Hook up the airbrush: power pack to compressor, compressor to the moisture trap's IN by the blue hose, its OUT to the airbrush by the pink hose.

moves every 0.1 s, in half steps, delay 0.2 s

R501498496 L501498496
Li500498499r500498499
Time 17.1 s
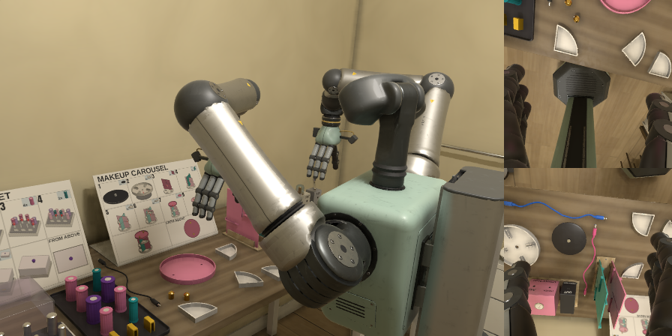C515 R566597609500600500443500418126t500425645i523574647m500574647r477574647e629524569 L486603530500600500557500582126t500576645i523426647m500426647r477426647e480529456

Li500490495r500490495
Li500486493r500486493
R500498498 Li500481489r500481489
Li500485491r500485491
Li500488492r500488492
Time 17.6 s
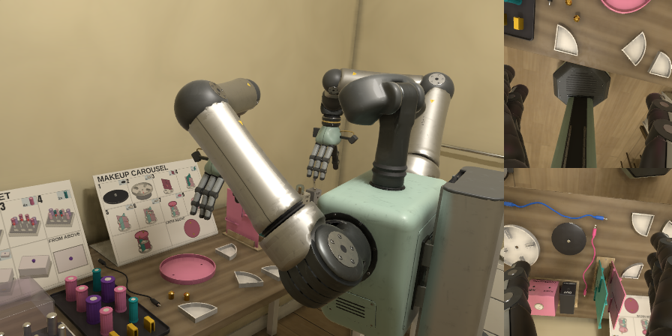C515 R566597609500600500443500418126t500425645i523574647m500574647r477574647e630524569 L486603530500600500557500582126t500576645i523415641m500426647r477415641e480529456

Li500491493r500491493
hold
hold
Ri500503499r500503499
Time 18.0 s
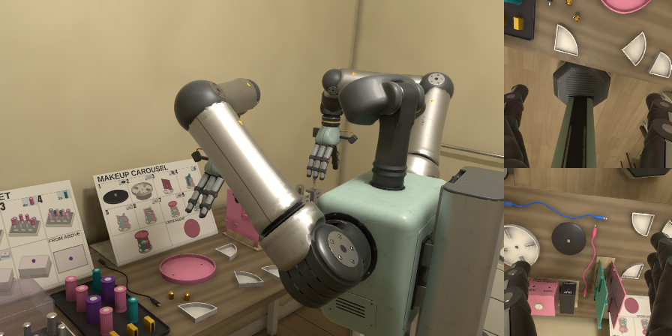C515 R566597609500600500443500418126t500425645i523574647m500574647r477574647e629524569 L486603530500600500557500582126t500576645i523400631m500426647r477400631e480529456

Ri500511495r500511495
Ri500520489r500520489
Ri500519489r500519489
Ri500516489r500516489
Ri500511491r500511491
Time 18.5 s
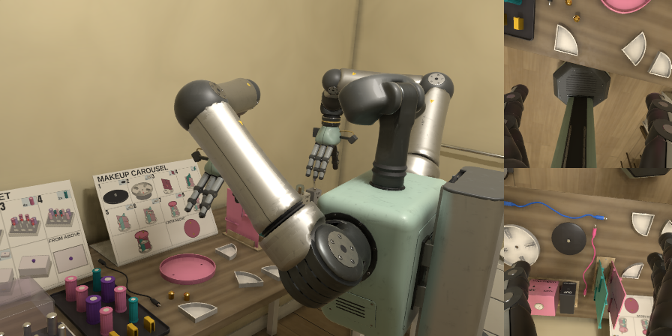C515 R566597609500600500443500418126t500425645i523584642m500574647r477584642e629524569 L486603530500600500557500582126t500576645i523398629m500426647r477398629e480529456

Ri500507494r500507494
hold
hold
R501494496 L500496498
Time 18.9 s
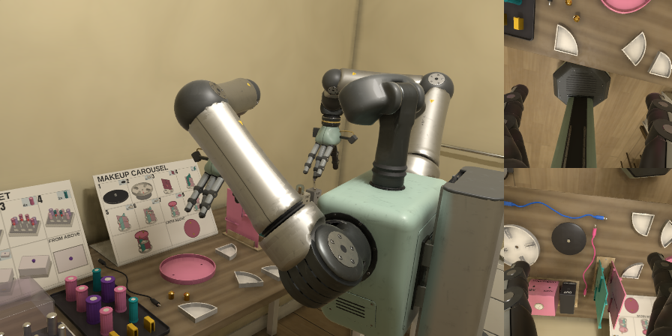C515 R566597609500600500443500418126t500424645i523601630m500574647r477601630e629524569 L486603530500600500557500582126t500576645i523398629m500426647r477398629e480529456

R501488496e496490503 L500490498e501492504
R502480498e496480503 L501480496e501482504
R502470498e496472503 L501470496e498472502
R501462496e496464503 L501464496e501466504
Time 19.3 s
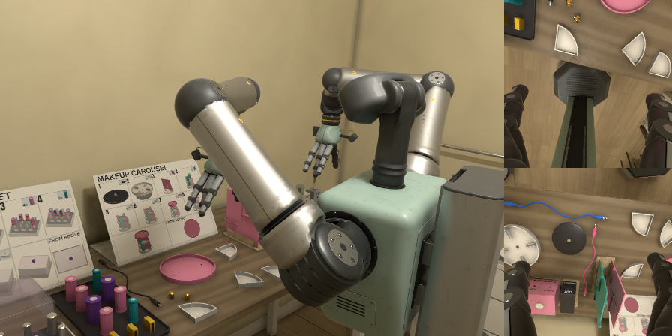C515 R566595609500600500443500418126t500424645i523602629m500574647r477602629e629523569 L486602530500600500557500582126t500576645i523398629m500426647r477398629e480528456

R499454496e496458501 L502456498e503460504
R499448496e493454497 L502448498e507456503
R502448498e493454497 L500448498e507456503
R502456498e496460501 L499456496e503460504
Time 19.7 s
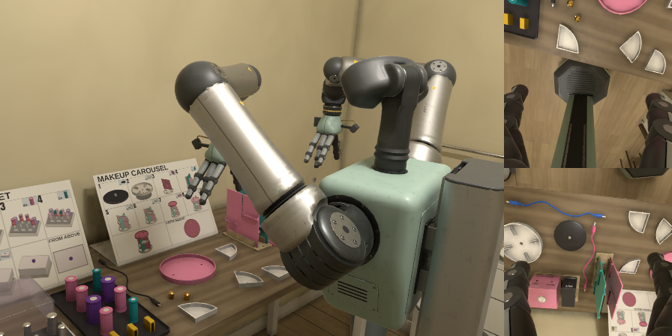C515 R566586609500600500443500418126t500424645i523602629m500574647r477602629e629516569 L486593530500600500557500582126t500576645i523398629m500426647r477398629e480521456

R500458498e496460503 L501458496e501462504
R499458496e496458503 L502458498e501460504
R501456496e496458503 L502458498e501460504
R501454496e496456501 L501456496e501458504
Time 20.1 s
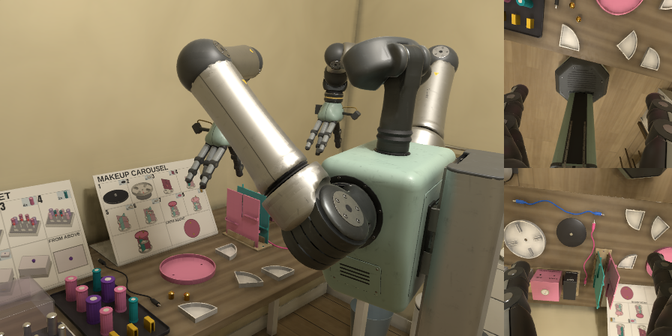C515 R566577609500600500443500418126t500424645i523602629m500574647r477602629e629506569 L486583530500600500557500582126t500576645i523398629m500426647r477398629e481511456

R501458496e496460503 L501460496e500460502
R501456496e496460503 L499458496e501460504
R500454498e494456501 L499454496e503458504
R500456498e494458501 L502456498e501460504
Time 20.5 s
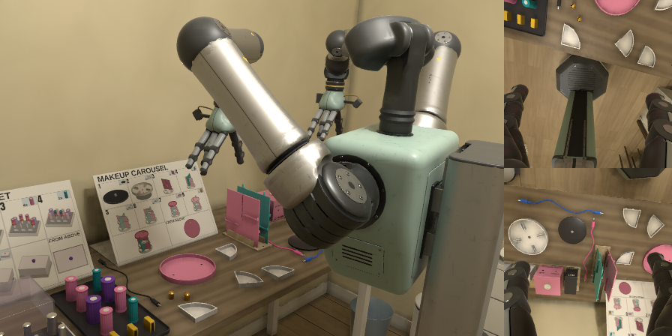C515 R566566609500600500443500418126t500424645i523602629m500574647r477602629e629495569 L486573530500600500557500582126t500576645i523398629m500426647r477398629e481500456

R501460496e497460505 L501460496e499462504
R501456496e496458503 L501456496e501460504
R501454496e496456503 L501456496e501458504
R501454496e496456501 L501456496e503458504
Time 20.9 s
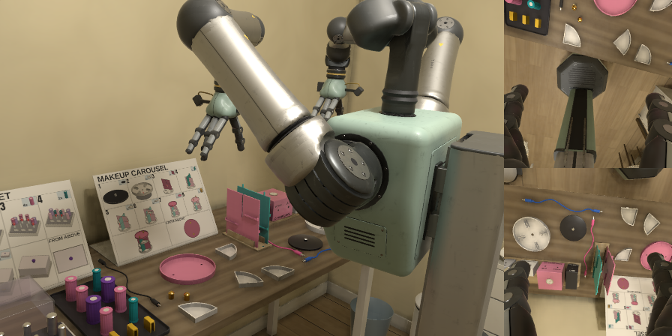C515 R566558609500600500443500418126t500424645i523602629m500574647r477602629e629488569 L486565530500600500557500582126t500576645i523398629m500426647r477398629e480493456

R501456496e494458501 L499456496e503460504
R500456498e494458503 L500456498e503460504
R499456496e494458503 L502458498e501460504
R501458496e496460503 L501460496e501460504
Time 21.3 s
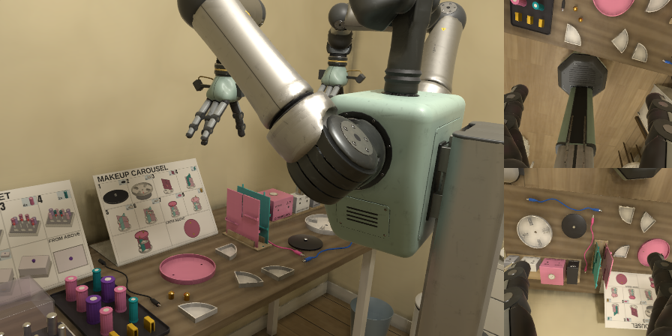C515 R566549609500600500443500418126t500424645i523602629m500574647r477602629e629478568 L486555530500600500557500583126t500576645i523398629m500426647r477398629e481484456

R501458496e496460503 L501458496e501462504
R501458496e496460503 L501458496e501462504
R501458496e496460503 L501460496e501460504
R501464496e497462505 L501466496e499462504
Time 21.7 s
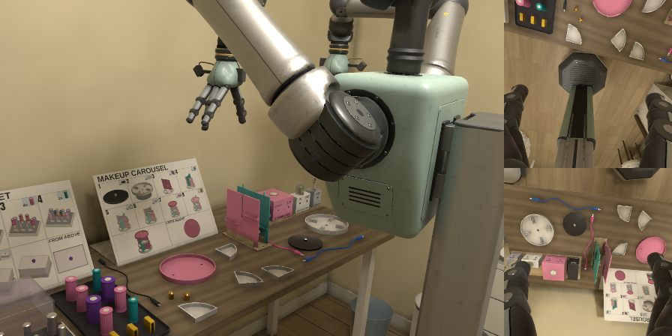C515 R566539609500600500443500418126t500424645i523602629m500574647r477602629e629467569 L486545531500600500557500582126t500576645i523398629m500426647r477398629e480473456

R499474496e497468509 L499474496e495470505
R500482498e497480507 L499482496e497482505
hold
hold
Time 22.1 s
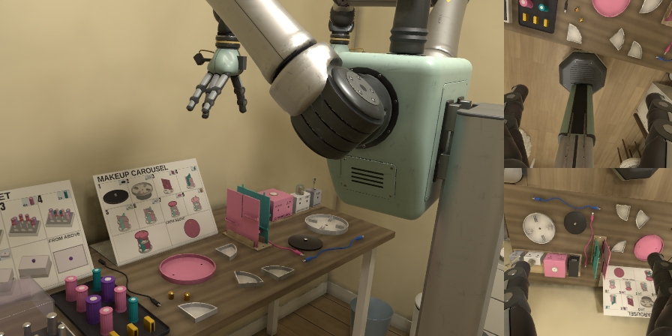C515 R566533609500600500443500418126t500424645i523602629m500574647r477602629e629461569 L486540530500600500556500583126t500576645i523398629m500426647r477398629e480467456

hold
hold
hold
B501501500
B506506497
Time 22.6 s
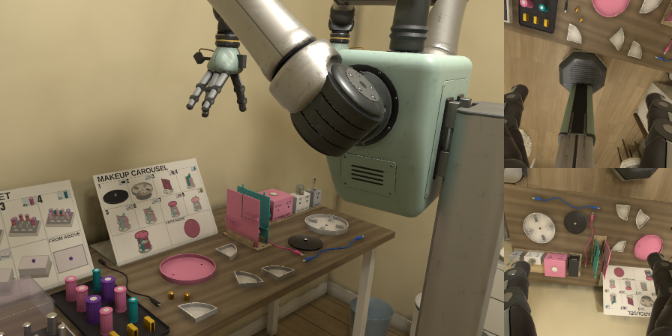C515 R566533609500600500443500418126t500424645i523602629m500574647r477602629e630461569 L486540531500600500557500582126t500576645i523398629m500426647r477398629e480466456

B516515493
B527525489
B536533485
B541538483
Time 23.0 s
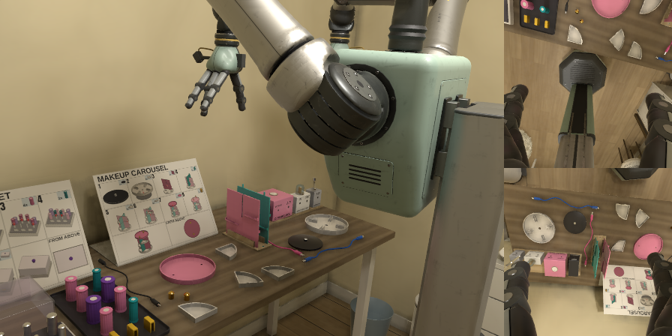C515 R565533609499600500443499418126t500424645i523602629m500574647r477602629e626460568 L484539531499600500557501582126t500576645i523398629m500426647r477398629e475466456

R491498495 B542539483
B539536485
B531528487
B521519491
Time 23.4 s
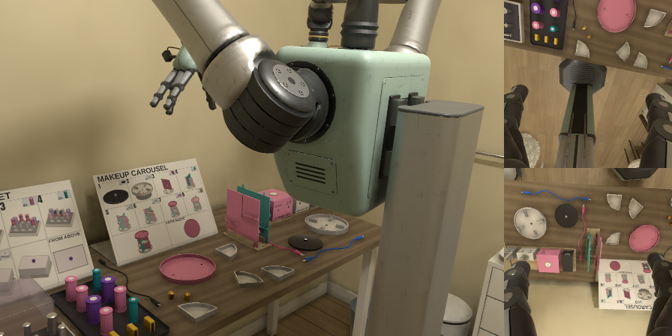C515 R547533606500600500439500421126t500424645i523602629m500574647r477602629e609460563 L462540532501600500561500579126t500576645i523398629m500426647r477398629e453466458

B509509495
hold
hold
hold
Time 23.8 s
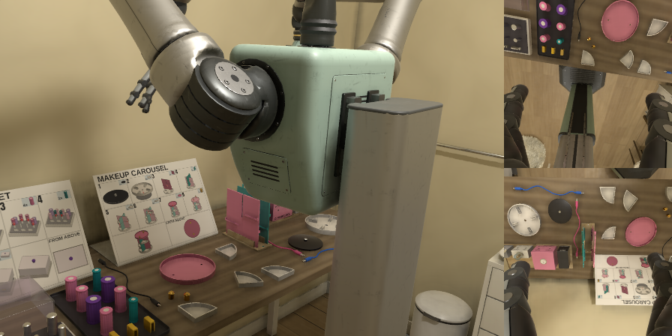C515 R539533605500600500436500423126t500424645i523602629m500574647r477602629e600461560 L452540534500600500564500577126t500576645i523398629m500426647r477398629e440465460

hold
hold
hold
hold
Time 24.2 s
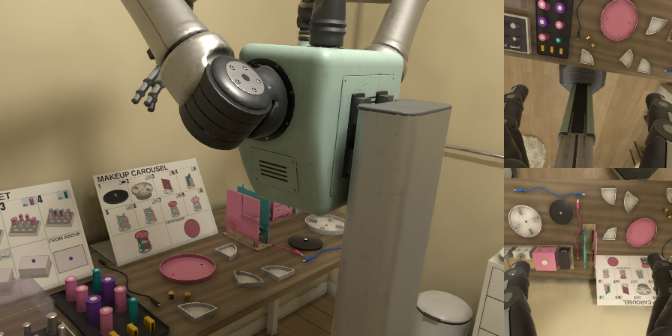C515 R541533605500600500437500423126t500424645i523602629m500574647r477602629e600461560 L454539534500600500564500577126t500576645i523398629m500426647r477398629e441466460

hold
hold
R507516491500488500500t500501500m500499500e502500498 L500504490500494500500t500499500m500501500
R507538484500476500500t500504500m500496500e509498492 L493514483500488500500t500496500m500505500e490500490
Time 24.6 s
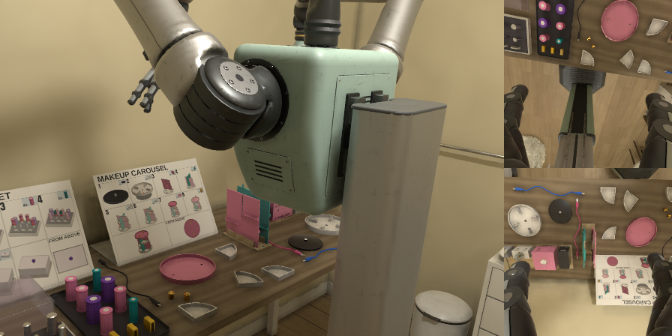C515 R539533605500600500437500423126t500424645i523602629m500574647r477602629e599461560 L452540534500600500563500577126t500576645i523398629m500426647r477398629e440466460

R510556478500464500500t500508500m500493500e516498487 L485524474500482500500t500492500m500508500e487498482
R517572471500456502500t500510500m500491500e528512495 L484528466500478500500t500490500m500510500e486496476
R524592463500452502500t500511500m500490500 L485534458500476500500t500490500m500510500e482496469
R528606461500452502500t500509500m500489500 L488536455500476500500t500491500m500510500e484492464
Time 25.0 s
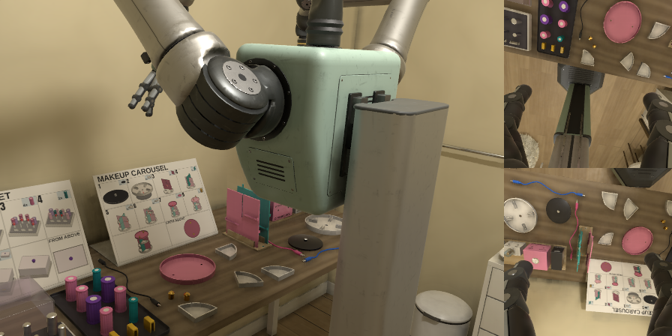C515 R541541603500600499450500413122t500429645i523602629m500569647r477602629e602460558 L451542531500600500557500582122t500571645i523398629m500431647r477398629e438465458

R532618460498452502500t500507499m500490499 L486540452500474500500t500493500m500510500e486492464
R530620460498452502500t500506499m500489499 L484542452498474500500t500494500m500511500e480502467
R525620459500452500500t500506500m500489500 L482544452498476498500t500494499m500511500e471516471
R523622457500452500500t500507500m500489497e517566538 L479546451500476498500t500493499m500511496
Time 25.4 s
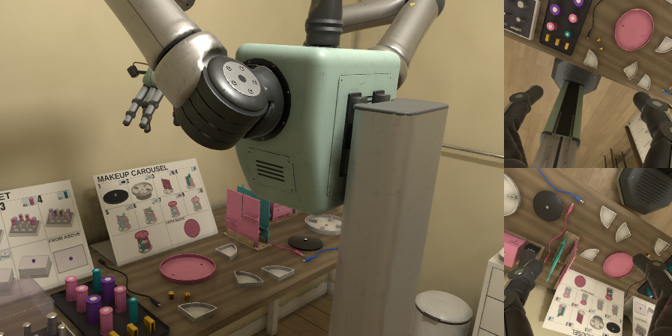C515 R548567595499600498489498401095t500441645i523602629m500554647r477602629e613473563 L448552521500600499538501592096t500559646i523398629m500446647r477398629e433464448

R523624457500452500500t500508500m500489493 L479546449500476500500t500492499m500511491
R523622457500452500500t500509500m500489489 L481542450500476500500t500492500m500511488
R522624453498450500500t500509497m500490487 L485542450498476500500t500491498m500510488
R512618451500452500500t500509494m500490491 L486540452498476500500t500491494m500510492
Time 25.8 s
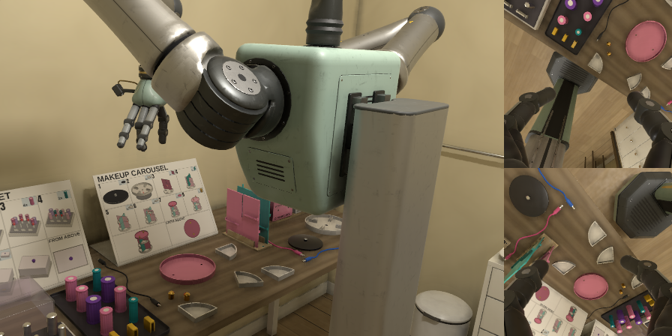C515 R552591587499600498520498402076t500447645i523602629m500541643r477602629e615484569 L444561512501600498523501597076t500553645i523398629m500459643r477398629e427468442

R492592453500462500500t500509491m500491495 L487536460500480500500t500491491m500510496
R474562458500470500500t500509489m500490499 L488528468500484500500t500491489m500510499
R467546463500474500500t500509489m500495500 L489524470500486498500t500491489m500505500
R470538467500478500500t500509492m500495500 L491520471500488498500t500490492m500505500
